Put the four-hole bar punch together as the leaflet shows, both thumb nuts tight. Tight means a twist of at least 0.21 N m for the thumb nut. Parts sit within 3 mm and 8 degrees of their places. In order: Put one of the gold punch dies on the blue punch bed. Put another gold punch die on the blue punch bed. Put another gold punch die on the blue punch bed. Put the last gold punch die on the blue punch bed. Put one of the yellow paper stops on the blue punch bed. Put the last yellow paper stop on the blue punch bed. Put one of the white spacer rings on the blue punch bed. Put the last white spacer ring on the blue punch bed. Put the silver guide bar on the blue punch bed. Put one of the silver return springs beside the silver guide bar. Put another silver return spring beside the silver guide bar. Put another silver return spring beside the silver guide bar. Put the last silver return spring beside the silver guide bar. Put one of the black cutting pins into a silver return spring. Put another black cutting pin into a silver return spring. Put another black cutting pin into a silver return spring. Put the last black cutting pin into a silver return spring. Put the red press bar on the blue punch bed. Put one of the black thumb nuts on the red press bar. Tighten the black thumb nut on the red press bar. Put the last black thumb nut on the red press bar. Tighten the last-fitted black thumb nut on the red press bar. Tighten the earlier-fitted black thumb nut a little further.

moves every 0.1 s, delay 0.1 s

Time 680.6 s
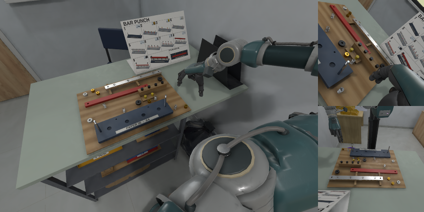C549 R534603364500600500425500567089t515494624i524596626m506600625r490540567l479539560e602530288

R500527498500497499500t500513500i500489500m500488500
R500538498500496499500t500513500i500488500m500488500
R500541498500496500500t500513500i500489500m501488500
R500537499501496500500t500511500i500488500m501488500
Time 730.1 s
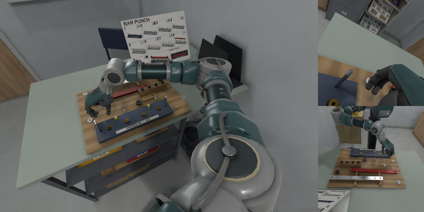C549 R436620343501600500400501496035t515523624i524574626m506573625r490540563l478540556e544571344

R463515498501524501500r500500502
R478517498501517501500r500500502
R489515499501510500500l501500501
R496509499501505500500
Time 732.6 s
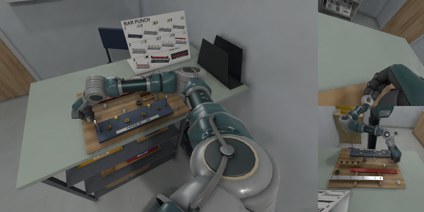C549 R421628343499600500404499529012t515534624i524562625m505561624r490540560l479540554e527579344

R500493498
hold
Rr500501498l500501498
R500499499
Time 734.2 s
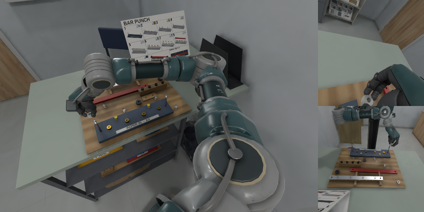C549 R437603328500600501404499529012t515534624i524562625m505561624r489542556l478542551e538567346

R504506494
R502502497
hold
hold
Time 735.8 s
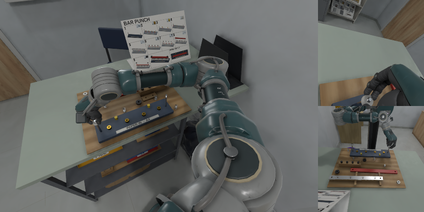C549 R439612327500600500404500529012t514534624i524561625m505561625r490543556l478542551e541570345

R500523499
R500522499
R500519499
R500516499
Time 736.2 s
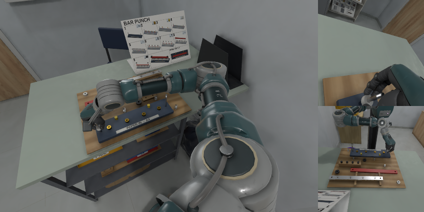C549 R439622327500600500404500529012t514534624i524561625m505561625r490543556l478542551e542574344

R500512499
R500508499t500512496i499493498m500494498e502499500
R500504499500499500500t500504499i500498499m500498499
Rt500499500i500501500m500501500
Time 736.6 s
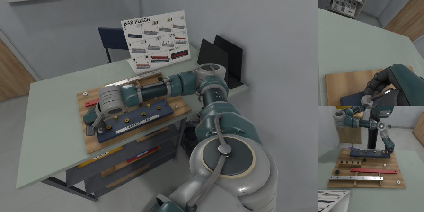C549 R439626327500600500404500529013t514533624i524561625m505561625r490543556l478542551e542576343

R500500499500500500500t500499500i500502500
R500500499500501500500t500499500i500502500m500502500
Rt500498500i500502500m500503500
R500497498t500494500i500506500m500506500r500499501l500499501
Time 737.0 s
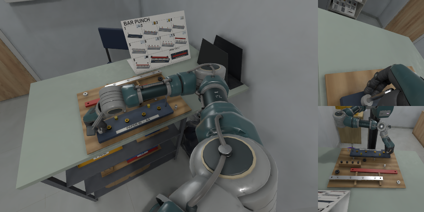C549 R439627327500600500404500529017t514531624i524564625m505563625r490543556l478542551e542576343

R500488498t500491500i500508500m500507500r500499502
R500477499i500506500m501506500r500498506l501498505
R500464500500501500500r500499504l501499503
R498456503500502500500t501499500r500497504l501499506
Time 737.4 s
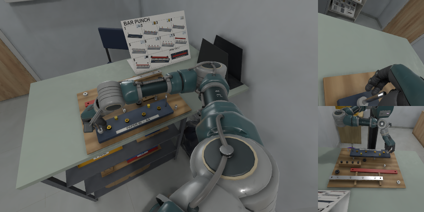C549 R439620327500600500404500529033t514523624i524571625m506571625r490541560l478540554e542574344

R489458515500503500500r500499505
R480467528500504500500l500499504
R473479540500505500500r500501503l500500502
R470487544500505500500e475495503
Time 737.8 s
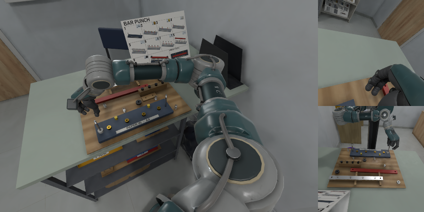C549 R433605335500600500406500534034t515522624i524571625m506571625r490540565l478539559e538569346

R469493547500505500500e475495503
R470498547501505500500
R470504547501505500500
R469507546501505501500
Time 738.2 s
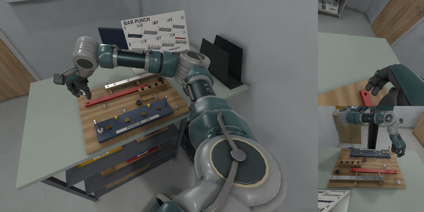C549 R421602355501600499409501541034t515522624i524571625m506571625r490540566l478539560e527567347

R470514545501505501500
R472520543501505500500
R474528540501505500500
R477533535501505501500
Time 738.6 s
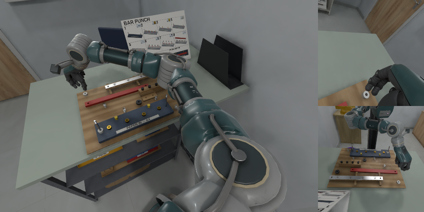C549 R409609374501600498412501547034t515522624i524571625m506571625r490540566l478539560e512569345

R483536527502504501500
R490534518502504500500
R495528508e487508493
R498520502
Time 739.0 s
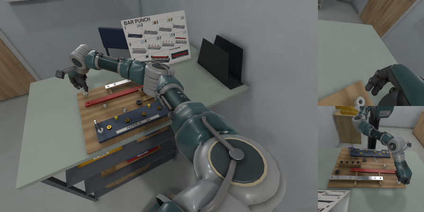C549 R402623385501600499414501552034t515522624i524572625m506571625r490540566l478539560e500574341

R499509500501501501500
R500503499
hold
hold
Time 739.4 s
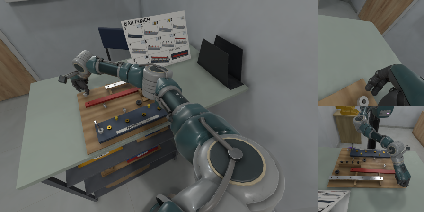C549 R402627385500600499415500553034t515522624i524572625m506571625r490540566l478539560e499576340

R499502498
R499505497
R499507497
R500507498t500502500i500498500m500498500
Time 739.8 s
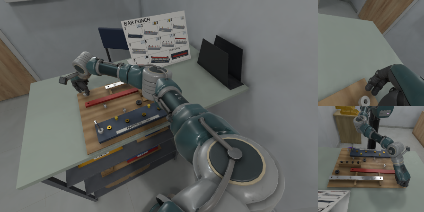C549 R401629385500600500415500553034t515522624i524572625m506571625r490540566l478539560e499576340

R500506499501500500500t500508500i500493500m500493500
R500504499t500511500i500489500m500489500
Rt500510500i500489500m500490500
Rt500504499i499499500m500499500
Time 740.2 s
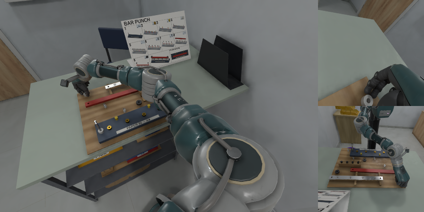C549 R401631385500600500415500553017t515531624i524563625m506563625r490540566l478539560e498577339

Rt501510496i499497498m500497498r500500498l501500498
R500499498500501500500t502518493i498494497m500494496r500500497
Ri499492497m499492496l501500497
R500499498500500500500i499491498m499492497r500500497
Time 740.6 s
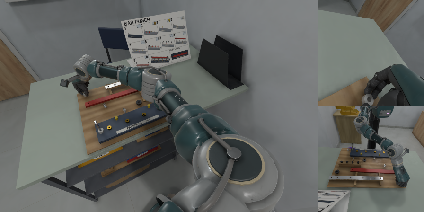C549 R401631385500600500415500553013t516534623i524563625m506562624r490540564l479539558e498578339

R500496498t501514495r500500497l501500497
R500493498
R501489499t500514496m500491497r500500497l500500498
R501487499m500490496l500500498
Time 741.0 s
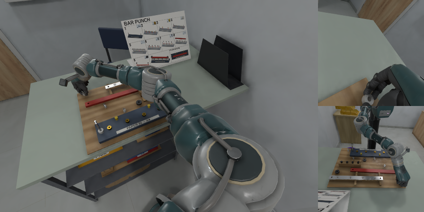C549 R401630385500600500415500553010t516535623i524559624m505562624r490540560l479539555e498577339

R500489499
R500493498t500514495r500501498l500501498
R500496498
hold
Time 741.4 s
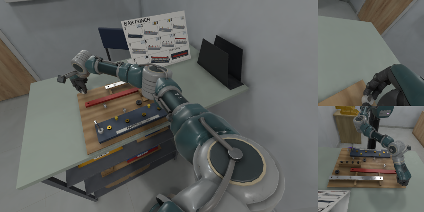C549 R401626385500600500415500553010t516535623i524559624m505562625r490540558l479540553e498576340

Rr500501499l500501499
hold
R501498498
R503489498t500514495r499501499l500501499
R507479497
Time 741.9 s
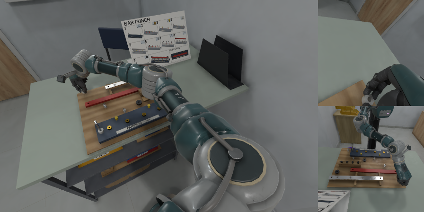C549 R401626385500600500415500553011t515535623i524560625m505562625r490541557l478541551e499575340

R518469495
R530465492e534487512
R541466490e543485513
R547471488
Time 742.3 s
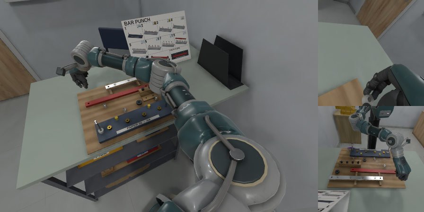C549 R408615384499600501415499553011t515535623i524561625m505562625r490542556l478542551e508571344

R550476487
R552480486
R553484486
R554486487
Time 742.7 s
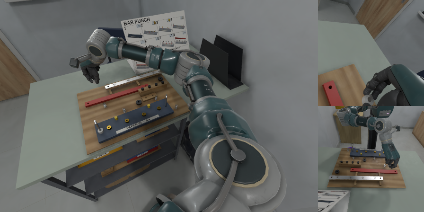C549 R428604379499600501415499553011t515535623i524561625m505562625r490542556l478542551e529567346

R555489487
R556491487
R556493487
R556495486t500514495i498492497r500501500
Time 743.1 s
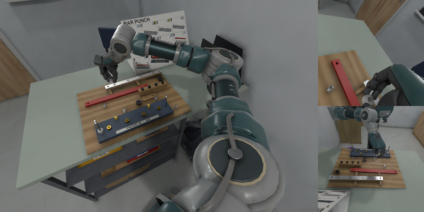C549 R451599374499600501415499553011t515535623i524561625m505562625r490542556l478542551e552564343

R556497486
R556499486
R556500486
R556501486
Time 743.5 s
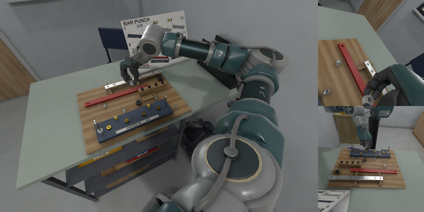C549 R474598369500600501415499553011t514535623i524560625m505562625r490543556l478542551e574557332

R554504487e541476459
R552506488e536481458
R545508489e528484462
R537510491
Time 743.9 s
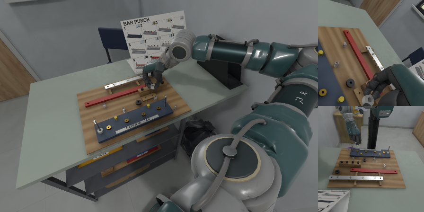C549 R496600364500600501415499553011t514535623i524560625m505562625r490543556l478542551e591547316

R524511494
R513510496
R505506498
R502502499500500499500
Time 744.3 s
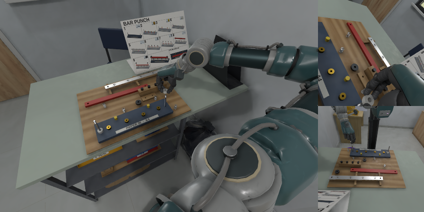C549 R508604362500600500415499553011t514535623i524560625m505562625r490543556l478542551e597543306

R500500499
hold
hold
R499503498
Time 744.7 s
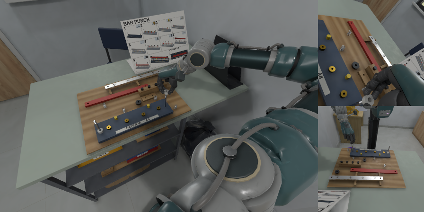C549 R508604361500600500415500553011t514535623i524560625m505562625r490543556l478542551e597542306

R498506498
R498507498
R499504498
R499503498
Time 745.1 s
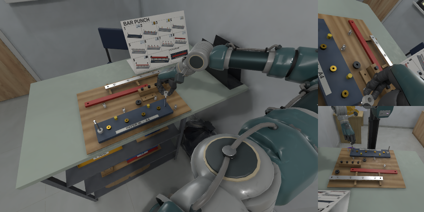C549 R508607361500600500415500553011t514535623i524560625m505562625r490543556l478542551e597542306

R499503499t502514495m501489495
R499503499
hold
hold
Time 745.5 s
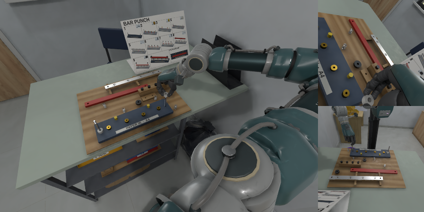C549 R508608361500600500415500553012t514534623i524560624m506562625r490543556l478542551e597542306

hold
hold
R500508498
R500516498
